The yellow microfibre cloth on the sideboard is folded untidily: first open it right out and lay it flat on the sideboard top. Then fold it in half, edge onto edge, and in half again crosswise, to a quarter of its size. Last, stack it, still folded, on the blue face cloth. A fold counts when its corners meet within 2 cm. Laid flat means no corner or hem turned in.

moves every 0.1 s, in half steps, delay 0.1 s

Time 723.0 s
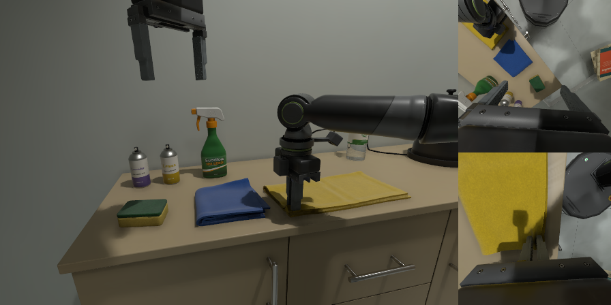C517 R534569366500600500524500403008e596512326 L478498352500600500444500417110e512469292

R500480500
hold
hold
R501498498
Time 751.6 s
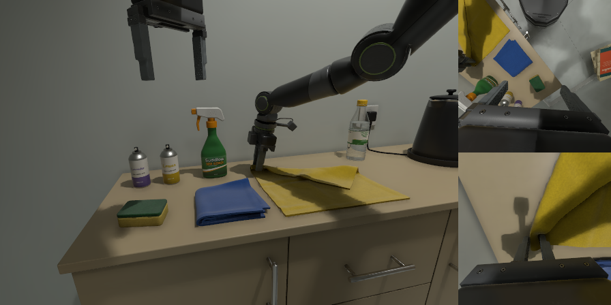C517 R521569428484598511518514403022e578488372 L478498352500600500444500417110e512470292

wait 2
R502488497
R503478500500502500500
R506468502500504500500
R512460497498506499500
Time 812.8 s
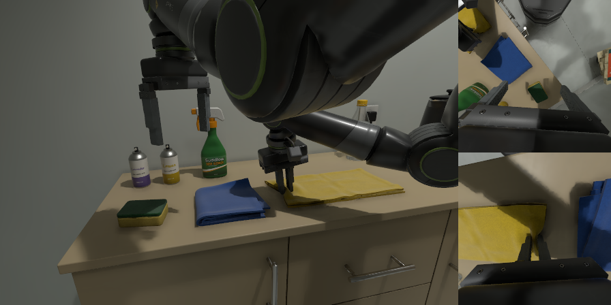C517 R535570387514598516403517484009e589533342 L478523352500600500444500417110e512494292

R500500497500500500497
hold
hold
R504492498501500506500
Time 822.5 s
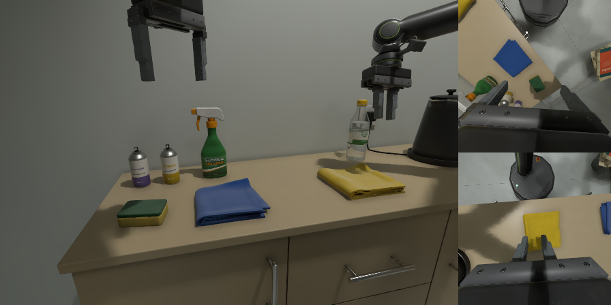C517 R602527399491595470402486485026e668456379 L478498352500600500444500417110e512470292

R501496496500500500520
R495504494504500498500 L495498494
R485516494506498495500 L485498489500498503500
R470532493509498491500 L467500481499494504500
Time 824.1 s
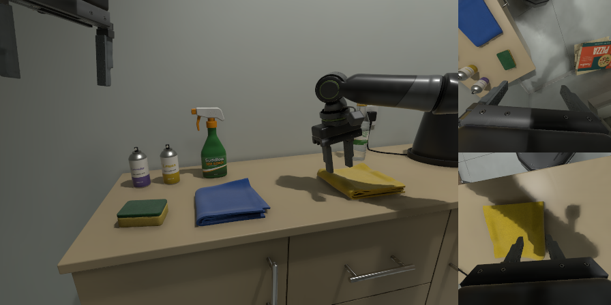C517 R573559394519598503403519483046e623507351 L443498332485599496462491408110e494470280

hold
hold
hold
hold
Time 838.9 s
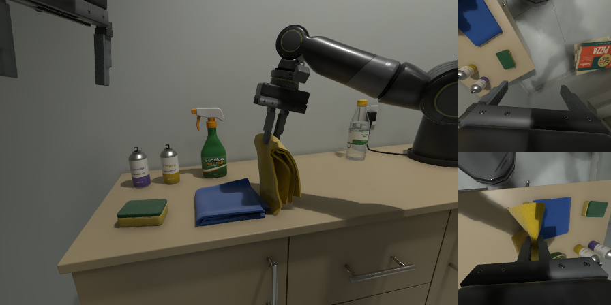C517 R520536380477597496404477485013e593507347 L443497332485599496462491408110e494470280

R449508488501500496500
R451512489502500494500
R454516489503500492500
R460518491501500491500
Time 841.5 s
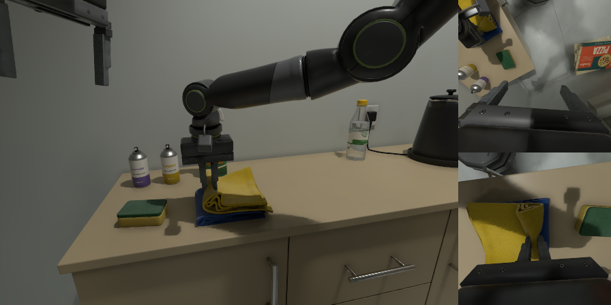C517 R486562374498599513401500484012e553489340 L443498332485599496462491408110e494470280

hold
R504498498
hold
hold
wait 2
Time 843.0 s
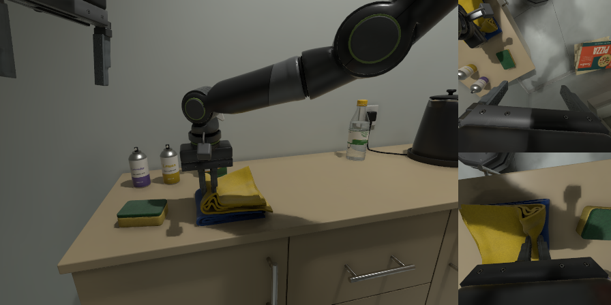C517 R485564374498599514401500484012e553488341 L443498332485599496462491408110e494470280

hold
R504498498500500500536
R506498499
R508498499
R511498498
R513500499
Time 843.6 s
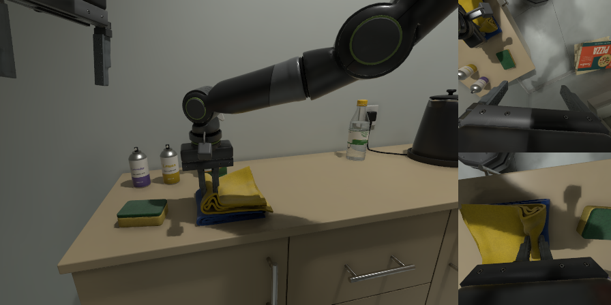C517 R486564374498599514401500484031e554489340 L443498332485599496462491408110e494470280

R513498499
R513498499
R512498501
R514500501
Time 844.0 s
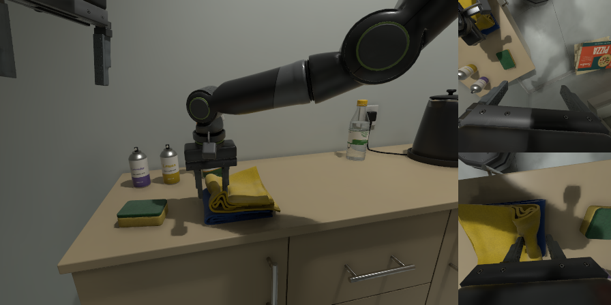C517 R488564374498599514401500484048e556491340 L443498332485599496462491408110e494470280

R513498499
R510498500
R507498500
hold
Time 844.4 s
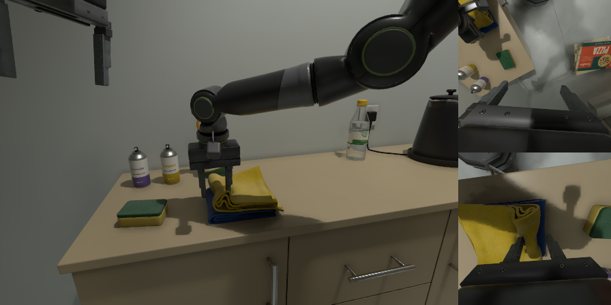C517 R490564375498599514401500484048e558493340 L443498332485599496462491408110e494470280

hold
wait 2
R504486498
R505472496
R509462487496500499500
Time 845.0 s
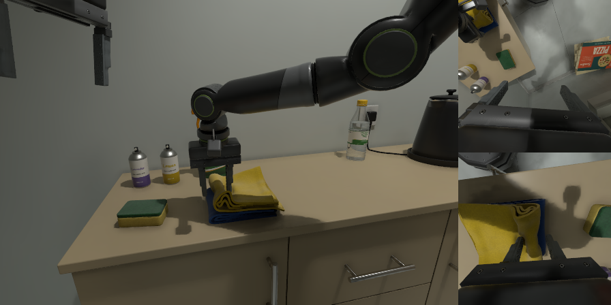C517 R490561375498599514401500484048e559494339 L443498332485599496462491408110e494470280

R514460478491500499500
R520470465487500498500
R525482456484500498500
R522492459487500498500
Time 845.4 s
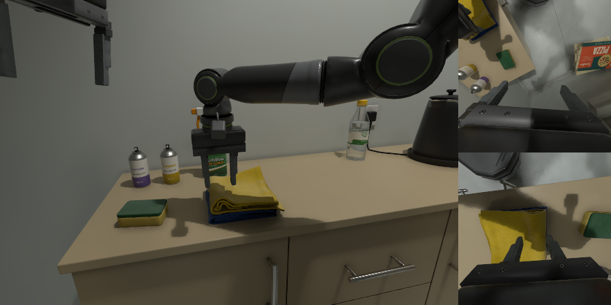C517 R494555368499600504401500484048e562497336 L443498332485599496462491408110e494470280

R514498471491500499500
R509500484
hold
hold
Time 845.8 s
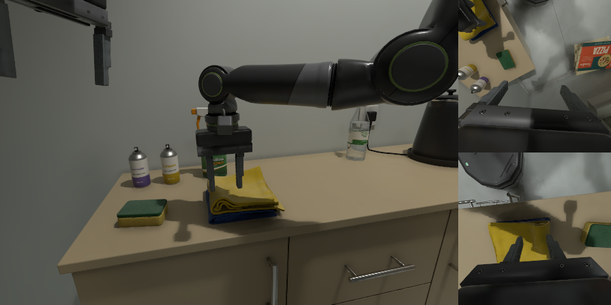C517 R496555364500600500401500484048e564498334 L443498332485599496462491408110e494470280

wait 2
R514498501500500500486
R530500502
R548502505
R559502508
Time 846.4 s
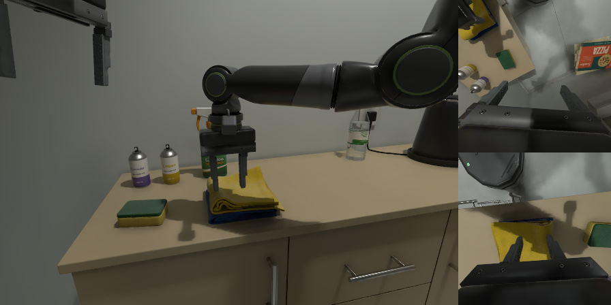C517 R500555365500600500401500484048e569502333 L443498332485599496462491408110e494470280

R561504508
R557504507
R545502503
R530500502
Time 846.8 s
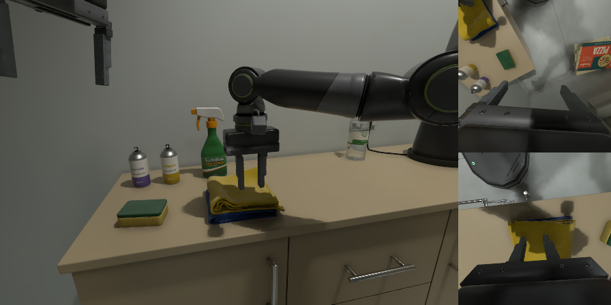C517 R513556367500600500401500484034e579506331 L443497332485599496462491408110e494470280

R516500502
hold
hold
hold
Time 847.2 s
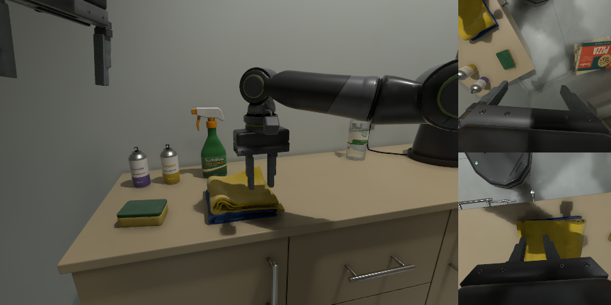C517 R516557367500600500401500484034e580507331 L443497332485599496462491408110e494470280

hold
hold
hold
R500498497
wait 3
R502512494500500500504
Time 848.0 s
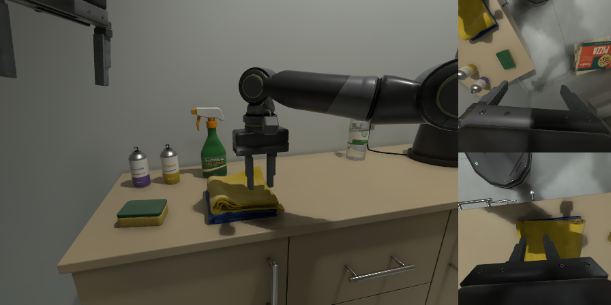C517 R515557367500600500401500484034e580507331 L443498332485599496462491408110e494470280

R500526490
R500530490
R500526493
R501522496
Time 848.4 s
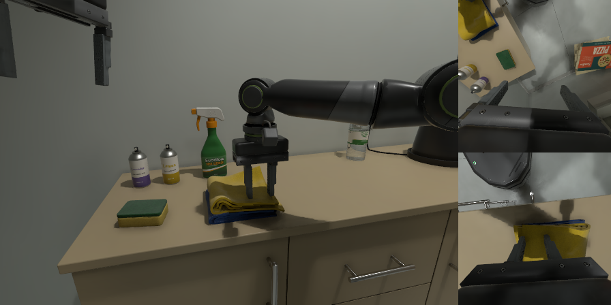C517 R515563365500600500401500484038e580507330 L443498332485599496462491408110e494470280

R501518496
R502512497
hold
R501502498
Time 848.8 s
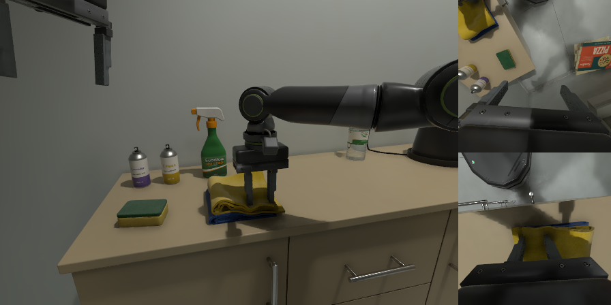C517 R515565365500600500401500484038e580507330 L443498332485599496462491408110e494470280

hold
R501502498500500500497
R500502497
R498502496
R497500498500500500497
R497500498
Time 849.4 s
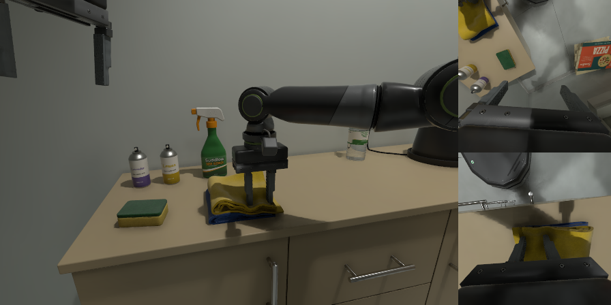C517 R514565365500600501401500484033e579507330 L443498332485599496462491408110e494470280

R497502498500500500497
R497502498
R497500498500500500497
R497500498
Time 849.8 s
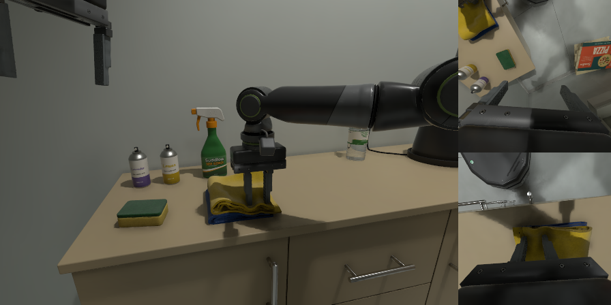C517 R513565365500600501401500484028e578506330 L443497332485599496462491408110e494470280

R498502496500500500497
R498502496
R497500498500500500497
R495500496
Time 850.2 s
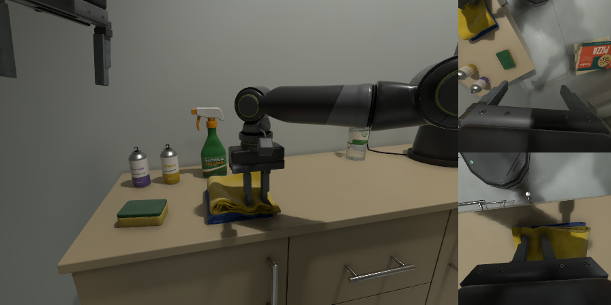C517 R513565365500600501401500484022e578506330 L443497332485599496462491408110e494470280

R495502496500500500497
hold
R497500498500500500497
R497500498
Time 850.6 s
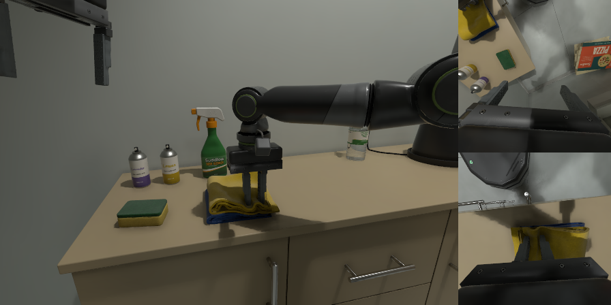C517 R512565365500600501401500484018e577506331 L443497332485599496462491408110e494470280

R498502496500500500497
hold
R501502498500500500497
hold
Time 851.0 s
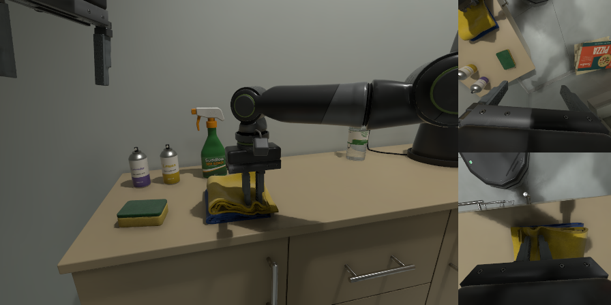C517 R511565365500600501401500484014e576506331 L443498332485599496462491408110e494470280

R502502497500500500497
R502492497
R502480497
R502482497
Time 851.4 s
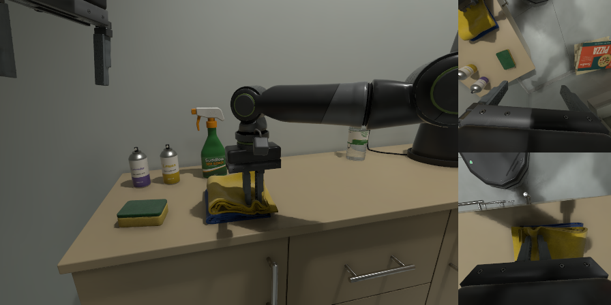C517 R511564365500600501401500484013e576506330 L443498332485599496462491408110e494470280

R501492498500500500497
hold
hold
R507498498
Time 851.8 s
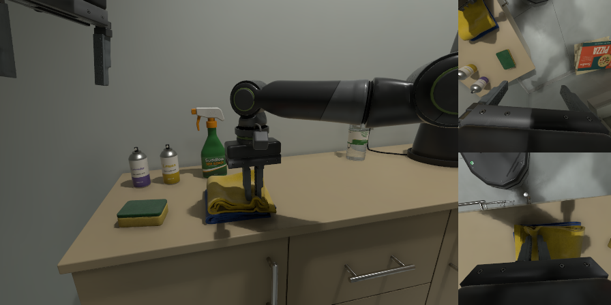C517 R511562364500600501401501484012e576506330 L443497332485599496462491408110e494470280

R511498498
R516498499
R517498500
R516498499
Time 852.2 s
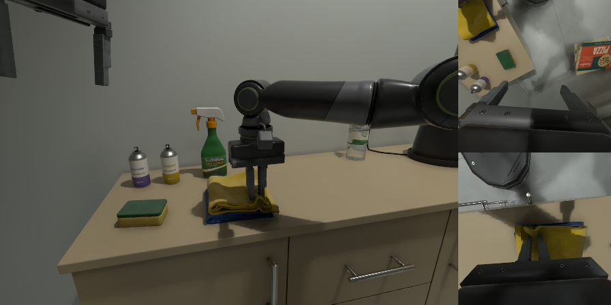C517 R514562365500600501401500484012e579507329 L443498332485599496462491408110e494470280

R513498499
R508498499
hold
hold
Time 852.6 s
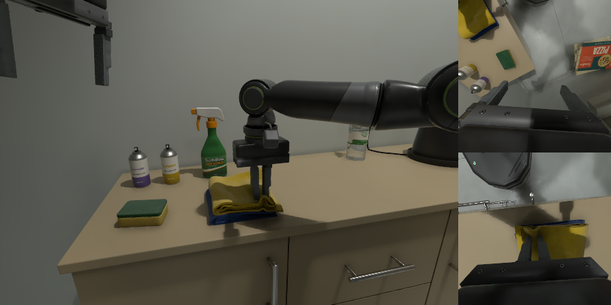C517 R515562365500600501401500484012e580507329 L443498332485599496462491408110e494470280

R498490499
R496482499
R494478498
R492478497
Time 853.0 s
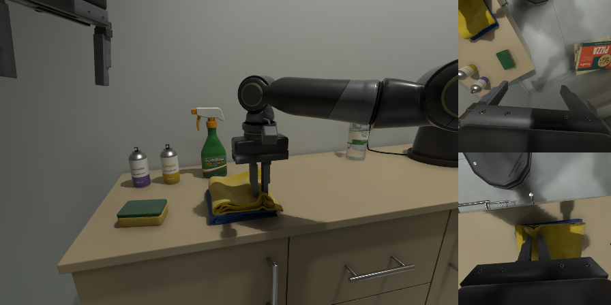C517 R514559365500600501401500484011e579507329 L443498332485599496462491408110e494470280

R490476497
R490478497
hold
hold
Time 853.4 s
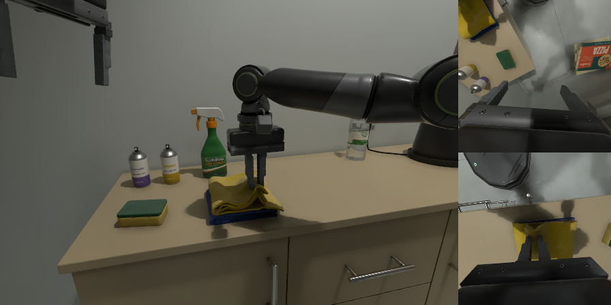C517 R512555365500600501401500484011e577506330 L443498332485599496462491408110e494470280

R501498498
hold
R503504500
R507534500
R513564499
R514556501
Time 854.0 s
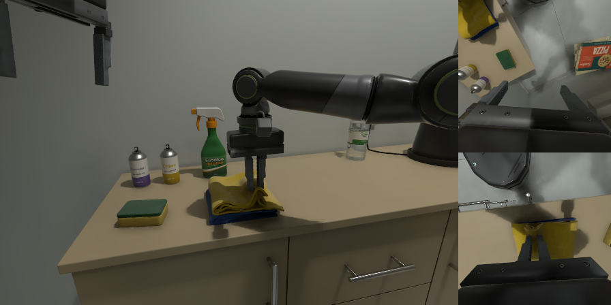C517 R513561365501600501401501484011e578507330 L443498332485599496462491408110e494470280

R514532501
R513522499
R513526499498500499500
R514528501
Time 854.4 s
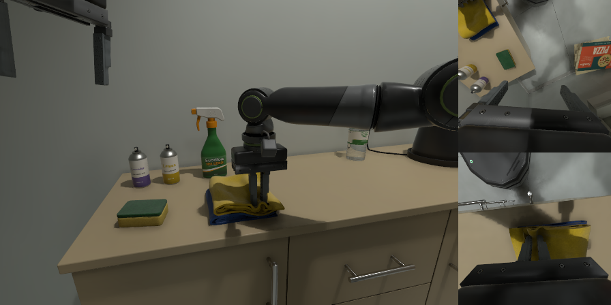C517 R514566365499600501401499484011e579507330 L443497331485599496462491408110e494470280

R514528501
hold
hold
R514526498
hold
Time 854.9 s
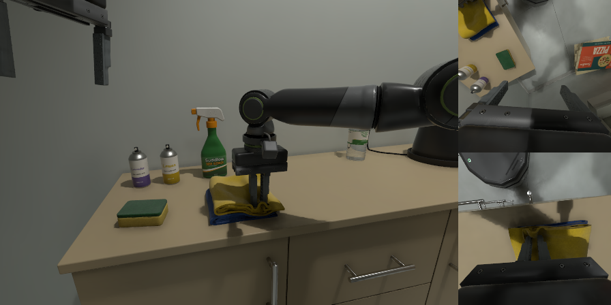C517 R514567365498600501401499484012e580507331 L443497331485599496462491408110e494470280

hold
R514512498
R514498498
R512490497
R510482497
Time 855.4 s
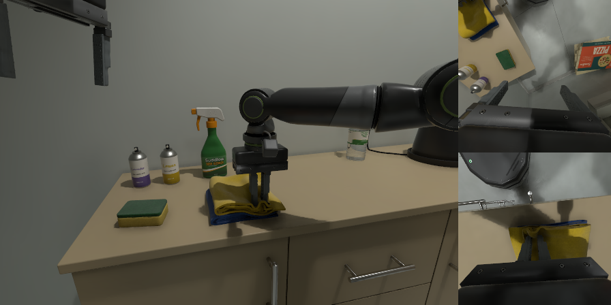C517 R515565365499600500401499484012e580507330 L443498332485599496462491408110e494470280

R507486498
hold
R504498498
hold
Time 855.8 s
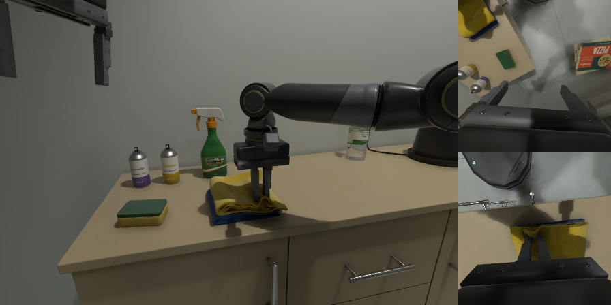C517 R516563365500600500401500484012e580507330 L443497332485599496462491408110e494470280

R501498498501500498500
R500490497503500490500
R497482498504500478500
R492478497505500469500
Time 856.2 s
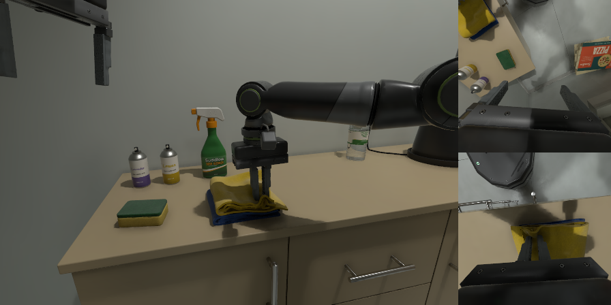C517 R515562365509600502402509484012e576506330 L443497332485599496462491408110e494470280

R491478496506500465500
R492480497507500463500
R492482497506500465500
R494484495506500465500
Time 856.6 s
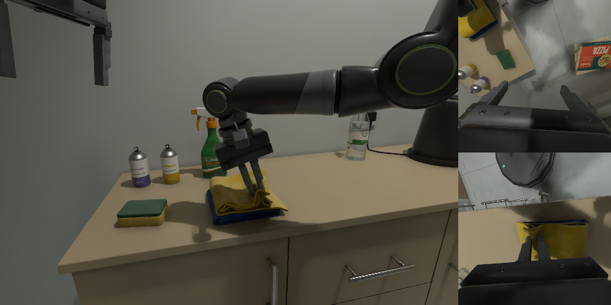C517 R513558365535593506408536485011e562497334 L443498332485599496462491408110e494470280

R497486498506500468500
R501490498504500481497
hold
hold
